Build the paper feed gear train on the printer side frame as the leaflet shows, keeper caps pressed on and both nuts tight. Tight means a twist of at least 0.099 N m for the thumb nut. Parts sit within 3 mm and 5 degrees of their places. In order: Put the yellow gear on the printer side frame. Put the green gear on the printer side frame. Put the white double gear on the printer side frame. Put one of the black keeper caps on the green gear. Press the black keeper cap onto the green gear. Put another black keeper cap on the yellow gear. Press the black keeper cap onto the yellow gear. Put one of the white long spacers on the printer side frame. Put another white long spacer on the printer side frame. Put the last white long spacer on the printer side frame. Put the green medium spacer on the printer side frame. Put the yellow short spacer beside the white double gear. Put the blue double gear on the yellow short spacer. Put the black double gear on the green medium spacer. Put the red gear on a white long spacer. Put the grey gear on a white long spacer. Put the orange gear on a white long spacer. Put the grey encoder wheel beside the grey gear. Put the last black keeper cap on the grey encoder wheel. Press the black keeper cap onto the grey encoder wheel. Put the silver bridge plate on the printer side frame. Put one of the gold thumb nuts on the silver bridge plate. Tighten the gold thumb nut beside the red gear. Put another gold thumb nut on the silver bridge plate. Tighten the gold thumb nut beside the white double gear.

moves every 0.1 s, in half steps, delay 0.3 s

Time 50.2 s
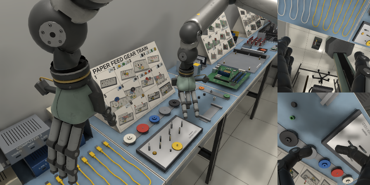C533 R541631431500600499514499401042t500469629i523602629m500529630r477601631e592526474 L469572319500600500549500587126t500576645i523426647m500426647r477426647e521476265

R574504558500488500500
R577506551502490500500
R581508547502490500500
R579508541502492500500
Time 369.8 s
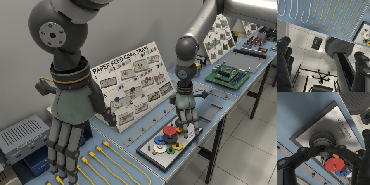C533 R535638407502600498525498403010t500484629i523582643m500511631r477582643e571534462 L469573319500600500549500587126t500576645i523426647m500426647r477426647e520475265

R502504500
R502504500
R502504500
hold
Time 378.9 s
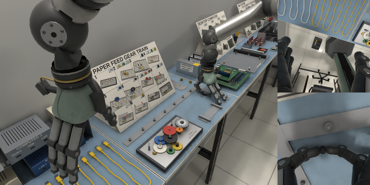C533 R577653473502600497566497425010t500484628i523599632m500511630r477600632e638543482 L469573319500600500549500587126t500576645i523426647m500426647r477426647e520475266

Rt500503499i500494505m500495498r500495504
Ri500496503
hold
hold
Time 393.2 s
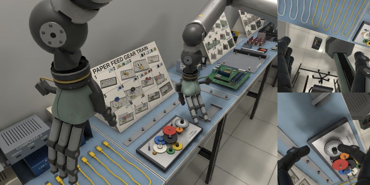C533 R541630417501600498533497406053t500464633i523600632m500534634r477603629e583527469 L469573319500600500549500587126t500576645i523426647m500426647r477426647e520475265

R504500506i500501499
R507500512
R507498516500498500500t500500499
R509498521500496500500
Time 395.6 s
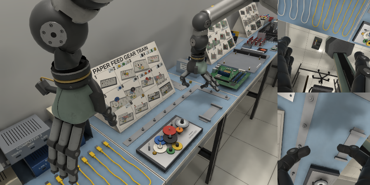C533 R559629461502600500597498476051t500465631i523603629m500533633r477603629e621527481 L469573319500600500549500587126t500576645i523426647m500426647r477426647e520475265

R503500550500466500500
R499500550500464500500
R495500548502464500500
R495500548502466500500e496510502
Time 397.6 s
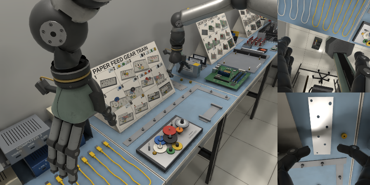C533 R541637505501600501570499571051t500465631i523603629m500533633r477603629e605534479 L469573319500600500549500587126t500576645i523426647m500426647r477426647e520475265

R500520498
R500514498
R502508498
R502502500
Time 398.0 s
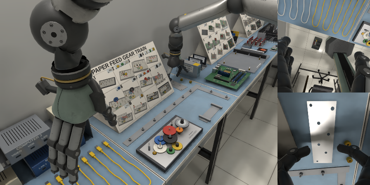C533 R540644506501600501570499572051t500465631i523603629m500533633r477603629e601537479 L469573319500600500549500587126t500576645i523426647m500426647r477426647e520475265

R502500500
hold
hold
hold
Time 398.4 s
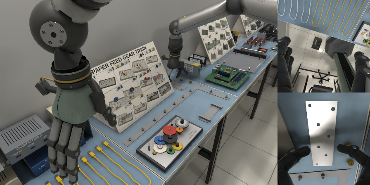C533 R540646506501600501570499571051t500465631i523603629m500533633r477603629e600539478 L469573319500600500549500587126t500576645i523426647m500426647r477426647e520475265

hold
hold
R502496496
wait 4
R500500498
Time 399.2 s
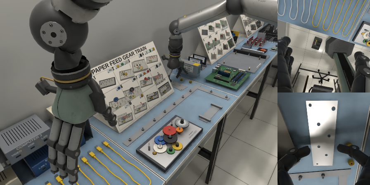C533 R540645506501600501570499571051t500465631i523603629m500533633r477603629e600539478 L469573319500600500549500587126t500576645i523426647m500426647r477426647e520475265

R500502498
R500506496
R500508496
R500508498
R502510498
R502510498
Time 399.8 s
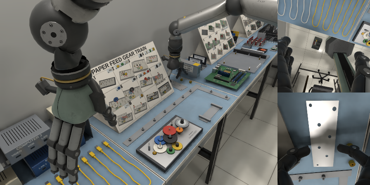C533 R539647506501600501570499571051t500465631i523603629m500533633r477603629e600539478 L469573319500600500549500587126t500576645i523426647m500426647r477426647e520475265

R502508498
R502508500
R502506500
R502504498
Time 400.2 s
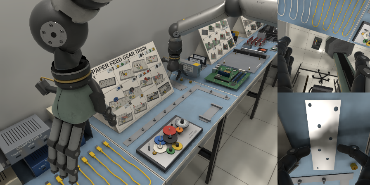C533 R539649505501600501570499571051t500465631i523603629m500533633r477603629e599541478 L469573319500600500549500587126t500576645i523426647m500426647r477426647e520475265

hold
hold
hold
R500500498
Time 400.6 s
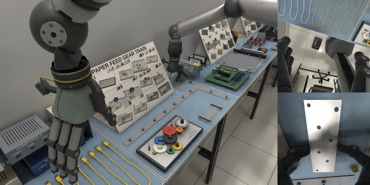C533 R539651506501600501570499571051t500465631i523603629m500533633r477603629e599542478 L469573319500600500549500587126t500576645i523426647m500426647r477426647e520475265

hold
R500500498
R500500498
R502502498
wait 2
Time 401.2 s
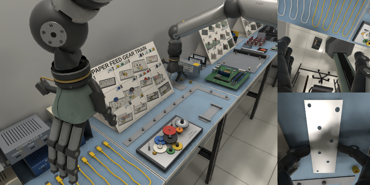C533 R539651506501600501570499571051t500465631i523603629m500533633r477603629e598542478 L469573319500600500549500587126t500576645i523426647m500426647r477426647e520475265

R502500498m500501500
hold
R502500498
R502502498
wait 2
R502502500
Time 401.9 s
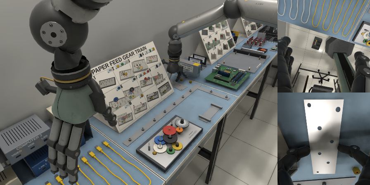C533 R539652505500600501570499571052t500465631i523603629m500534633r477603629e598542478 L469573319500600500549500587126t500576645i523426647m500426647r477426647e520475265

hold
Rt500500501
hold
Rm500499500
hold
R502504500t500503498
Rt500505498
R502506500
Rt500499501m500498500
Rt500502501i500497502m500492499r500498502
Ri500495505r500496503
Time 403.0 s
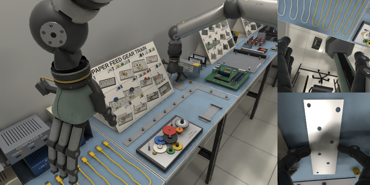C533 R539652505501600501570499571050t500467630i523603629m500534632r477603629e598543478 L469573319500600500549500587126t500576645i523426647m500426647r477426647e520475265

Rt500503500i500494505r500495504
Ri500495504r500496503
Ri500495504r500494504
Ri500495503m500494499r500494504
hold
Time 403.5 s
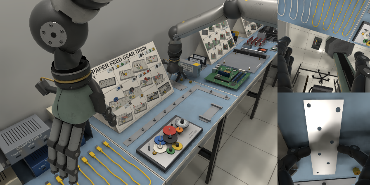C533 R539652506500600501570499571049t500466630i523599632m500533632r477599632e598543478 L469573319500600500549500587126t500576645i523426647m500426647r477426647e520475265

hold
R502502498
R502500498
R502498498
R502494498
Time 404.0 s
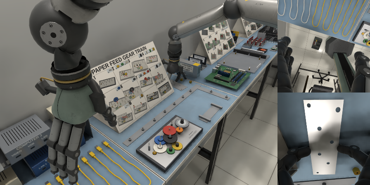C533 R539652506501600501570499571049t500466630i523594635m500533632r477595635e598543477 L469573319500600500549500587126t500576645i523426647m500426647r477426647e520475265

R502490498
R502488498
R502486498t500505499i500498502m500493498r500497502
R500486500t500505498i500497502m500492497
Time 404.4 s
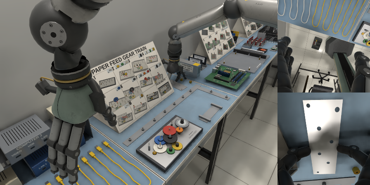C533 R539652505501600501570499571049t500466631i523593636m500532632r477593636e598542478 L469573319500600500549500587126t500576645i523426647m500426647r477426647e520475265

R500486500t500506498i500496503m500491497r500496503
R502488498i500495504m500490497r500496503
R502490498t500507498i500495503r500495503
R502492498t500508497i500493504m500489496r500494504
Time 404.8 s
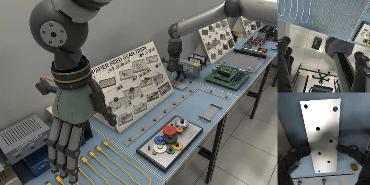C533 R539649506501600501570499571048t500466631i523591638m500532632r477590638e599541478 L469573319500600500549500587126t500576645i523426647m500426647r477426647e520475265

Ri500496502m500488496r500493504
Rt500509497i500495503m500487496r500494503
Ri500495503r500495502
hold
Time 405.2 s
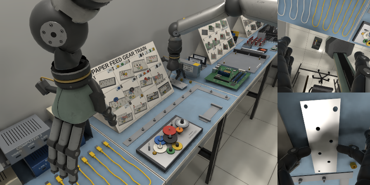C533 R539648506501600501570499571048t500466631i523585642m500532632r477585641e599540478 L469573319500600500549500587126t500576645i523426647m500426647r477426647e520475265

Ri500497501r500498501
hold
hold
Ri500499500r500499501
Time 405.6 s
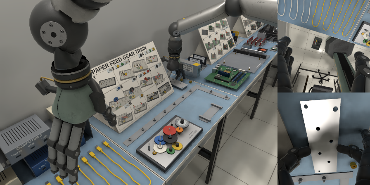C533 R539648506501600501570499571048t500466631i523578645m500532632r477579645e599540478 L469573319500600500549500587126t500576645i523426647m500426647r477426647e520475265

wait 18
R502494500
R504490502
R508484503
R510480505
R515474509
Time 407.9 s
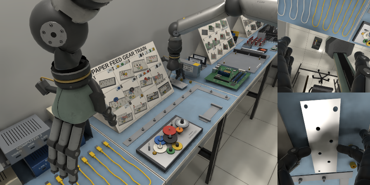C533 R539647506501600501570499571048t500466631i523578645m500532632r477578645e599540478 L469573319500600500549500587126t500576645i523426647m500426647r477426647e520475265

R520468507
R528466500
R532466492
R537466482
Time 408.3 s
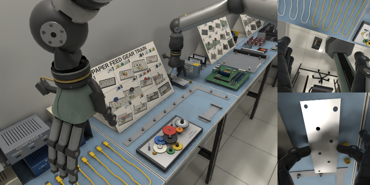C533 R542642508501600501570499571048t500466631i523578645m500532632r477578645e603537479 L469573319500600500549500587126t500576645i523426647m500426647r477426647e520475265

R540468469
R540472463
R537476458
R533478454500506498500
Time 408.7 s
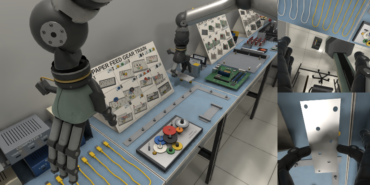C533 R549635504500600501570499571048t500466631i523578645m500532632r477578645e614533481 L469573319500600500549500587126t500576645i523426647m500426647r477426647e520475265

R529480450500512498500
R525482446498518500500
R523488444498522500500
R516490441500524498500
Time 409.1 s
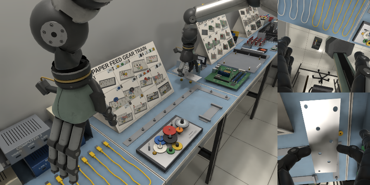C533 R556631496501600501572498569048t500466631i523578645m500532632r477578645e621532482 L469573319500600500549500587126t500576645i523426647m500426647r477426647e520475265

R508492439500524498500e500494500
R506494438498526500500e496494498
R504496438498526500500
R506498438498526498500
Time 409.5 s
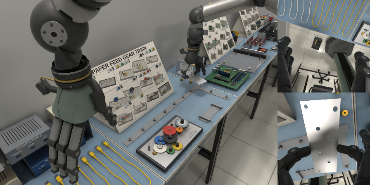C533 R560629484501600501583498556048t500466631i523578645m500532632r477578645e628533482 L469573319500600500549500587126t500576645i523426647m500426647r477426647e520475265

R504496440500526500500
R500498440500526500500
R494498440498526500500
R486498441498526500500
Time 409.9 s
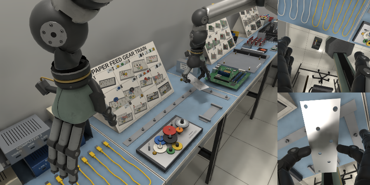C533 R561629471502600500592498539048t500466631i523578645m500532632r477578645e627532482 L469573319500600500549500587126t500576645i523426647m500426647r477426647e520475265

R480496443498526500500
R475496445500526498500e450490495
R473498448500526498500e445490493
R473498446498526500500e447494491
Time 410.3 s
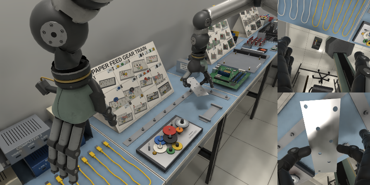C533 R558629459501600499598499520048t500466631i523578645m500532632r477578645e623532482 L469573319500600500549500587126t500576645i523426647m500426647r477426647e520475266

R472498442498526500500
R472498444500526500500
R470500444500526500500
R471500446498526502500e445494481
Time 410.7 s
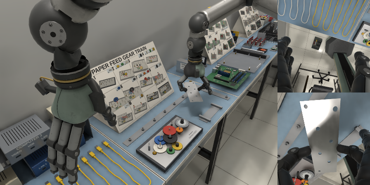C533 R552628447502600498600498501048t500466631i523578645m500532632r477578645e612530481 L469573319500600500549500587126t500576645i523426647m500426647r477426647e520475266

R471498446498526502500e444480477
R475498447498526500500e446482475
R475498445498526500500
R475498447500526500500
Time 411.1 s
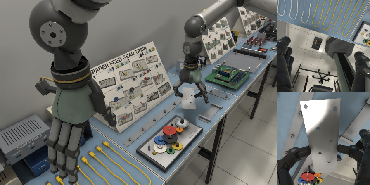C533 R545629435501600498598498481048t500467631i523578645m500532632r477578645e600530478 L469573319500600500549500587126t500576645i523426647m500426647r477426647e520475265

R475498447500526500500
R471498448498526502500
R471496448498526502500
R471498448500526500500
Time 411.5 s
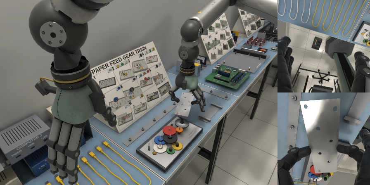C533 R540629424501600497593498462048t500467631i523578645m500532632r477578645e589528473 L469573319500600500549500587126t500576645i523426647m500426647r477426647e521475265

R471500448500524500500
R471498450498522500500
R471498452498520500500
R467498450500514502500e453500461
